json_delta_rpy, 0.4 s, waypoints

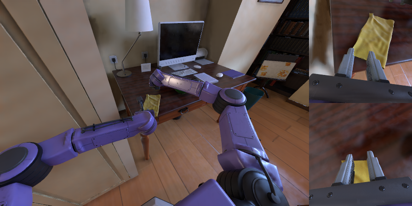R 715 -345 103, 67 -27 -69, -38 -93 0, 30. L 538 -178 71, 79 -27 -54, -32 -95 0, 30. Camera 126 -38 504, 68 -34 -65, -45 -89 0

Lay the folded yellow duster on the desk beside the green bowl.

{"right": {"position": {"x": 0.1, "y": -0.1, "z": -0.2}}, "left": {"position": {"x": -9.2, "y": -0.3, "z": 5.3}, "rotation": {"roll": 0.3, "pitch": 0.9, "yaw": -1.0}}}
